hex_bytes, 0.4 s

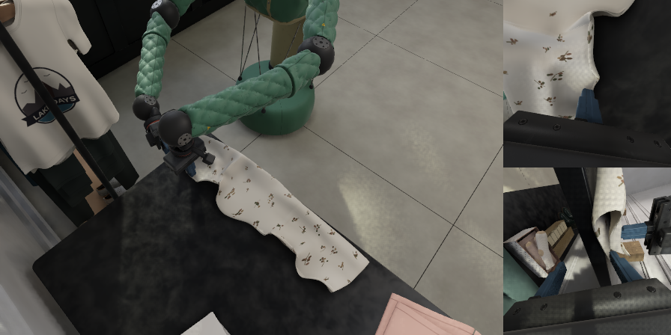R -237 881 606, 50 28 -82, 15 -96 -24, 81. L -167 834 530, 4 100 4, -67 5 -74, 0. Camera 1680, 1 84 55, 100 -2 0

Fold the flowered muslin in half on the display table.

7E57F77F980080180045C7FD7858038008007FFFFF
